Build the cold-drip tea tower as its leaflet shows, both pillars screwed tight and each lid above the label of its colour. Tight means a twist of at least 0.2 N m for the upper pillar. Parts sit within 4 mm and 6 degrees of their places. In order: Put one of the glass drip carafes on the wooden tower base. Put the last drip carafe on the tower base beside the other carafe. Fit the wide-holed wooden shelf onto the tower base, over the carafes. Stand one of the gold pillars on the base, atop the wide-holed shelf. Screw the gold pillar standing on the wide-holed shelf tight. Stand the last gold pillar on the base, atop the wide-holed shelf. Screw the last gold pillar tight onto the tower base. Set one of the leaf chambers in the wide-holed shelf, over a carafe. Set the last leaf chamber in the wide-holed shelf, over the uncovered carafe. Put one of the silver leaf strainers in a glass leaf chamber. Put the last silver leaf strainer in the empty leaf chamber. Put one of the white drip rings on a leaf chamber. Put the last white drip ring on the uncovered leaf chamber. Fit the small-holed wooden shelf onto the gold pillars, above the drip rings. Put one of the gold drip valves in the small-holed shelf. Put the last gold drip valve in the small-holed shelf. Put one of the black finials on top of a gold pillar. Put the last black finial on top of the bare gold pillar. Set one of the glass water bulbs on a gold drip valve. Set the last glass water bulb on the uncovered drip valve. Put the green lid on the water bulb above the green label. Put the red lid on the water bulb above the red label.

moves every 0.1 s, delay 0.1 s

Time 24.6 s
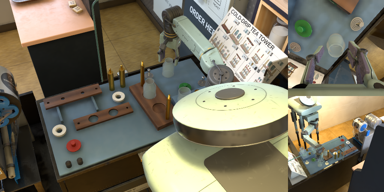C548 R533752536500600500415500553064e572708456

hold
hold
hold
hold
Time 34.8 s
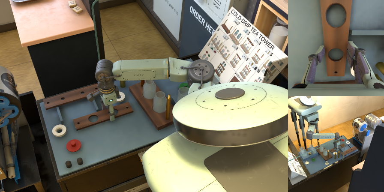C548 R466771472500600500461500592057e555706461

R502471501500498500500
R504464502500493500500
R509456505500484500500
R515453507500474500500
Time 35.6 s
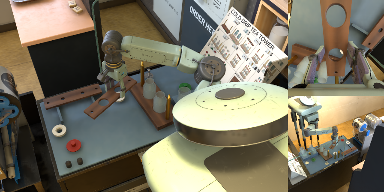C548 R476738477499600500419499559057e561697456

R530462514500464499500
R533463516500464499500e513493492
R535467517501465499500e516487488
R539471518501464500500e519491488
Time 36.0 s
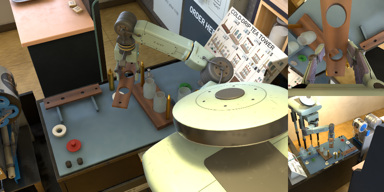C548 R489723482500600500401500511057e567696454

R541481519500464500500e521492487
R542494520500467499500e523499488
R538509518501474499500e523508492
R527520513501482499500e520509493
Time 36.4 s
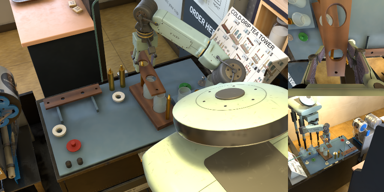C548 R506717490499600500407500463057e576693448

R514524507500491499500e515503493
R505519502e509501495
R500510499e504501498
R500503500
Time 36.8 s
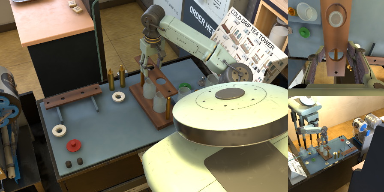C548 R511725492500600501412500453057e582695446

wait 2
R500500500
R500503500
R500505500
R500506500499500500500
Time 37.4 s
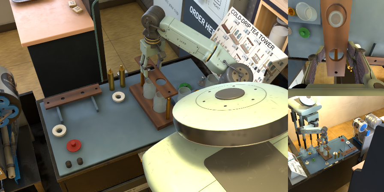C548 R511726492500600501412500453057e583696446

R500505500
R500505500
R500506500
R500506500
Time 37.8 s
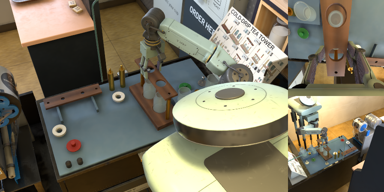C548 R511728492500600500412500453057e583697446

R500506500
R500505500
R500506500
R500506500
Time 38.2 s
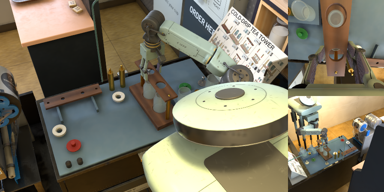C548 R511731492500600500412500453057e584698446

R500506500
R500505500
R500504500
hold
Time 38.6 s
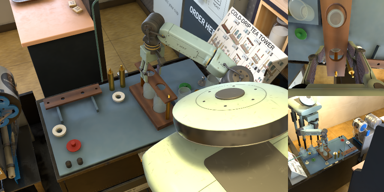C548 R511733492500600500412500453057e584699447

R500503500
hold
hold
R500500500
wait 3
R500500500500500500515
hold
hold
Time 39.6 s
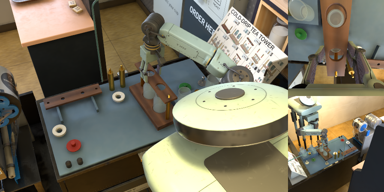C548 R511733492500600500412500453060e584699447

hold
hold
hold
R500499500
R500493500
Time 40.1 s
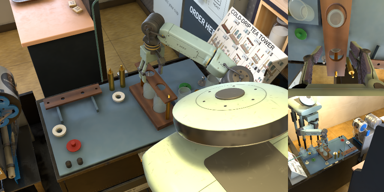C548 R511733492500600500412500453073e584699447

R498486501
R493480504501504500500
R485480509500510500500
R475484517500520500500
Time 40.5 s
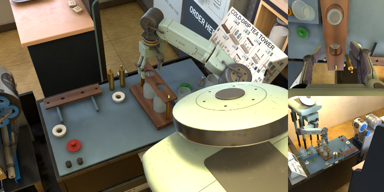C548 R510727494500600500410500456073e582697447

R466490523500528500500
R462495526500533500500
R461499527501535500500
R460504528501537500500
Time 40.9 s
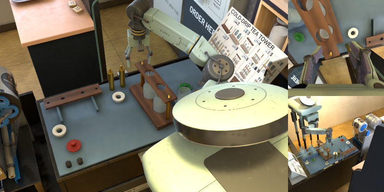C548 R496723503500600499400500495073e567691452

R460509527501536500500
R464516524501533500500
R471522519501528500500
R483524512501517500500
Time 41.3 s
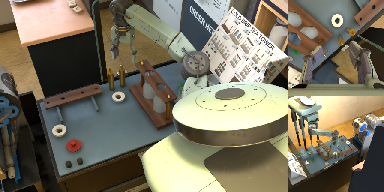C548 R481728514500600499409501542073e548691457

R493521506501508501500
R499512502
hold
hold
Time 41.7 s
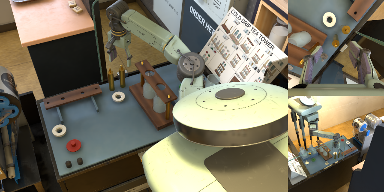C548 R478734516500600500415500552073e544695459

R501506500500500500478
R501512500
R501519500
R500523500
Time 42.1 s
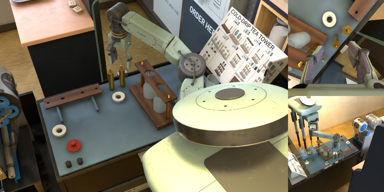C548 R478737516500600500415500552065e545696459

R500527500
R500528500
R500530500
R500528500501499500500
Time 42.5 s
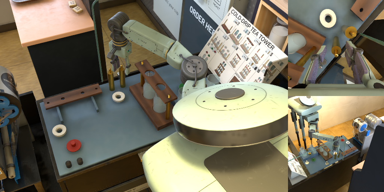C548 R478749516500600500415500552051e548701461

R500523499
R500518499500500500500
R500510500
hold
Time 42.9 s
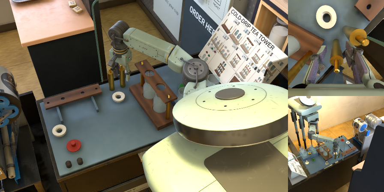C548 R478758516500600500415500552051e550705462

hold
hold
R500500500500500500467
hold
hold
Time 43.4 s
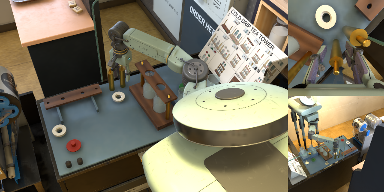C548 R478758516500600500415500552049e550705462

hold
hold
hold
hold
